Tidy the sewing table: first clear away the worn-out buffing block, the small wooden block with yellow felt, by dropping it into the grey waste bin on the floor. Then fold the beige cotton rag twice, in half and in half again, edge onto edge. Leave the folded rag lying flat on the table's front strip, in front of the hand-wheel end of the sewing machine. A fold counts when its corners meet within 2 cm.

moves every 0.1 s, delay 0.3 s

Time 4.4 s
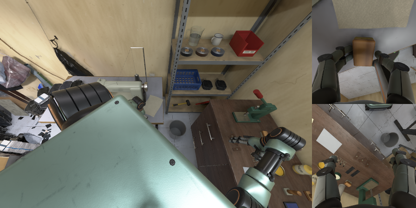C558 R628664277500600500430500571126t500425646i512574647m488574647e572618222 L467710351500600500587500450049t500533646i512467647m488467647e420616297

Lt500496499i500503499m500503499
Lt500489497i500508498m500508498
Lt500481494i500514496m500514496
Lt500479493i500516496m500516496
L500491499t500479493i500517496m500517496
L501477499i500517495m500517495
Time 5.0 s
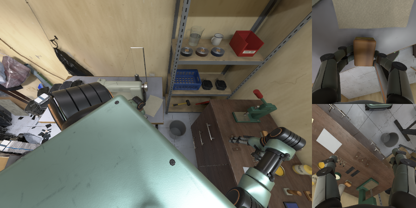C558 R628664277500600500430500571126t500425646i512574647m488574647e572618222 L467711351500600500587500450041t500529646i512471647m488471647e420616297

R495499494 L510470500501500500500
R487500486 L526471502502501500500
R481502480 L540477505503503499500
R480502478 L548488505503504499500
R480502478 L551496505504503499500
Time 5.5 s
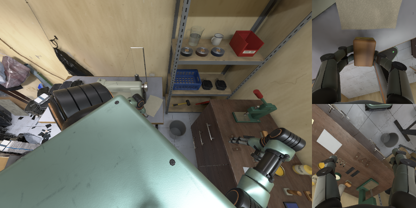C558 R626664275500600500430500571126t500425646i512574647m488574647e570620220 L472700352500600502587500450040t500528645i512472647m488472647e418614298

R480502478 L553498506504503499500
R480502478 L552498506504504499500
R479502478 L551498505504504499500
R478501479 L550498505504504499500
R478501479 L551498506505504499500
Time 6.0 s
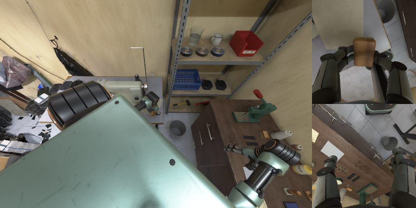C558 R614665264500600500430500571126t500425646i512574647m488574647e559626209 L500697356503600508583502444040t500528645i512472647m488472647e443625295

R479502479 L551498506506504498500
R479502478 L551498507506504498500
R479502478 L551498508507503499500
R479501479 L550498508508503499500
R480501480 L549498508508503498500
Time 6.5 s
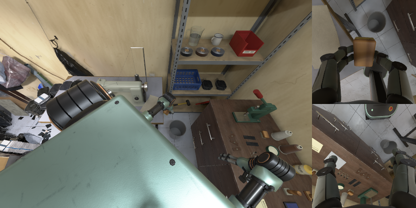C558 R603666252500600500430500571126t500425646i512574647m488574647e548629198 L528697360506598517579506438040t500528645i512472647m488472647e469627294

R481501482 L550499510509503498500
R486501487 L550499510510502499500
R493500494 L548499510510502499500
L540499509508503498500
L530499507506502498500
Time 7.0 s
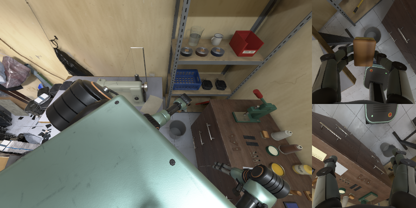C557 R593667243500600500430500571126t500425646i512574647m488574647e538628189 L557696366509594532575515436040t500528645i512472647m488472647e493620298

L518499503504501499500
L506498501
hold
hold
L498499499
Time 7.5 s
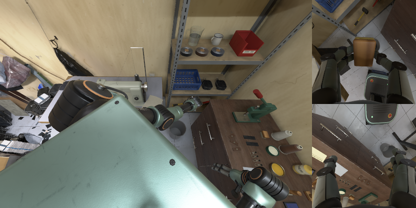C558 R593667242500600500430500571126t500425646i512574647m488574647e537628188 L571696369511591540574520435040t500528645i512472647m488472647e505611303

hold
hold
L499499500
hold
R499499499
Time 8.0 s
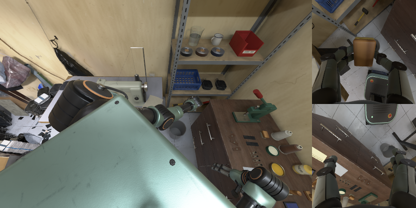C558 R593667242500600500430500571126t500425646i512574647m488574647e538628188 L571696369511591540574520435040t500528645i512472647m488472647e505611303

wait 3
R499502499 L499501499e501502501
R499507499e501507500 L499506499e500507501
R499512500e501513501 L499511499e500512501
R499516500e501518501 L499516500e501517501
R499519500e501521501 L499520500e501519501
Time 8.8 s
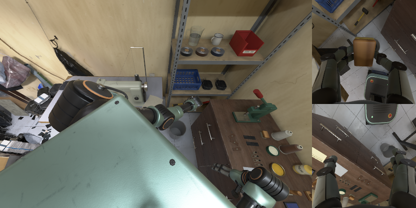C558 R593668242500600500430500571126t500425646i512574647m488574647e538628188 L571697369511591540574520435040t500528645i512472647m488472647e505611304

R499523499e500521500 L499523500e502518503
R499526499e500520499 L499525499e504516505
R499524499e500520500 L499523499e502517503
R499519500e501520501 L499519500e501519501
R499519500e501521501 L499518500e500520501
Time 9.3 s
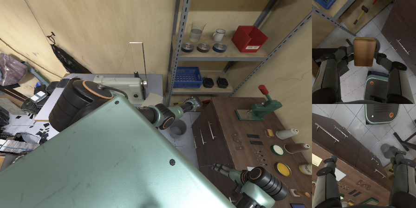C558 R593669242500600500430500571126t500425646i512574647m488574647e537628188 L571698369511591540574520435040t500528645i512472647m488472647e506610305

R499519500e501521500 L499519499e501520501
R499520499e501521500 L499520499e501520501
R499519499e501521500 L499518499e500521500
R499519499e501520501 L499518500e501520500
R499520500e501521501 L499520499e501519501
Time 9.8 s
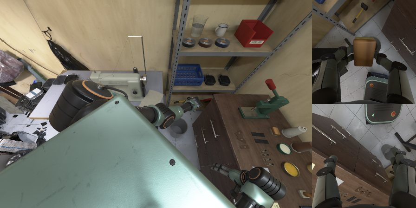C558 R593669242500600500430500571126t500425646i512574647m488574647e537628188 L571698369511591540574520435040t500528645i512472647m488472647e506610305

R499521500e501521501 L499519500e501519501
R500520500e501521500 L500519500e501519501
R500519499e501521500 L499518500e501520500
R499518499e501521501 L499518499e500521499
R499521499e500521501 L499521499e501520501
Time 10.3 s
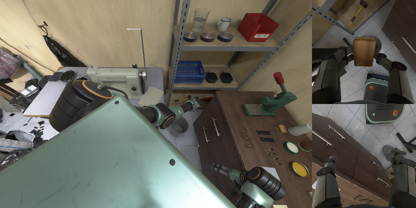C558 R593669242500600500430500571126t500425646i512574647m488574647e537628188 L571698370511591540574520435040t500528645i512472647m488472647e506610305

R499520500e501521501 L499520499e501520501
R499519500e501521501 L499519500e500521500
R499519500e501521501 L499519499e500521500
R499518499e501521501 L499517499e500522499
R499514499e502520501 L499513499e498523497
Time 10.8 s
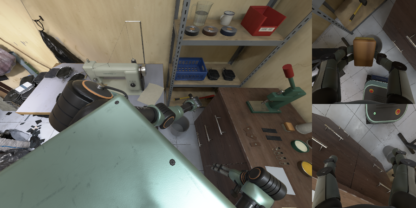C558 R593669242500600500430500571126t500425646i512574647m488574647e538628188 L571698370511591540574520435040t500528645i512472647m488472647e506610305

R500509500e502514501 L499508499e499516498
L499503499e500506500
hold
R499500499
L499500500
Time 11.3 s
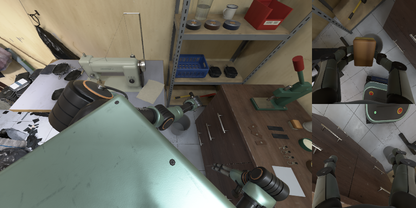C558 R593667242500600500430500571126t500425646i512574647m488574647e538628188 L571696370511591540574520435040t500528645i512472647m488472647e505611303

hold
hold
R499501500 L499500499
R499503500e500504501 L499503499e500504500
R499507499e501508500 L499506500e500508500
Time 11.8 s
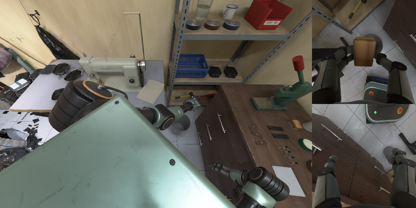C558 R593667242500600500430500571126t500425646i512574647m488574647e538628188 L571696370511591540574520435040t500528645i512472647m488472647e505611304

R499510499e501511500 L499510499e500511500
R499512500e501514501 L499512500e501513500
R499516500e501517501 L499515499e501516500
R500519500e501519500 L499518500e501518501
R500521500e501520500 L500521500e502518502
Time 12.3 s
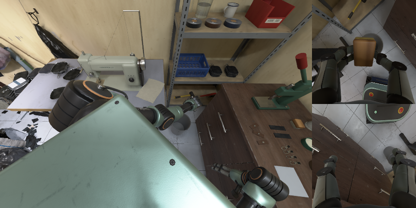C558 R593667242500600500430500571126t500425646i512574647m488574647e538628188 L571697370511591540574520435040t500528645i512472647m488472647e505611304

R499524500e500521500 L499524500e503518503
R499524499e500521500 L499523499e502518503
R499522499e500520500 L499521500e502518502
R499519499e501520500 L500519500e501519501
R499520500e501521500 L500519500e501519501
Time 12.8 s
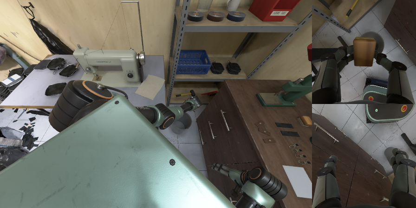C558 R593669242500600500430500571126t500425646i512574647m488574647e538628188 L571698370511591540574520435040t500528645i512472647m488472647e505610304

R499521500e501521500 L500520499e501520500
R499520500e501521501 L499520499e500520500
R500520500e501521500 L499520499e500520500
R500519499e501520500 L499518500e500520500
R499520499e501521500 L499519500e501520501
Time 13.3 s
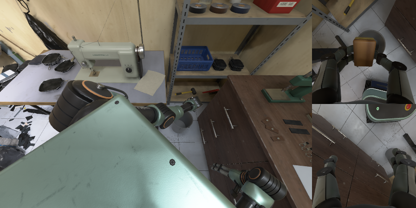C558 R593669242500600500430500571126t500425646i512574647m488574647e537628188 L571698369511591540574520435040t500528645i512472647m488472647e506610305

R499519500e500521501 L499519500e500520500
R499520500e500521501 L499520500e501520501
R500519500e501521500 L499519499e501520500
R499520499e501520500 L500519499e501519501
R499520499e501520500 L500519499e501519501
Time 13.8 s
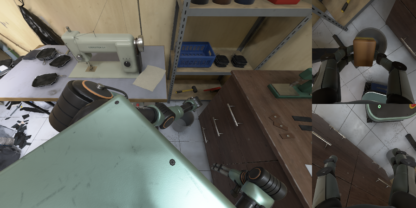C558 R593669242500600500430500571126t500425646i512574647m488574647e538628188 L571698370511591540574520435040t500528645i512472647m488472647e506610305

R499519500e501520501 L500518500e500520500
R500520500e501521501 L499520500e501520501
R500520500e501521500 L499520500e501520501
R500519500e501521500 L499518500e500521500
R499520500e500521500 L499520499e500520500
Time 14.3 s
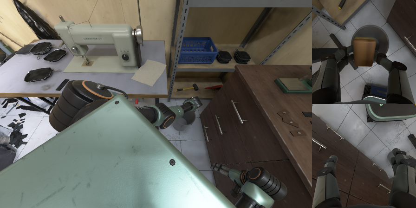C558 R593669242500600500430500571126t500425646i512574647m488574647e538628188 L571698370511591540574520435040t500528645i512472647m488472647e506610305

R499520499e500520500 L499520499e501520500
R499519499e501520500 L500517500e500520500
R500520500e501521500 L500519500e501520500
R500520500e501521501 L500520499e501519501
R499521500e500521500 L499521499e501520501
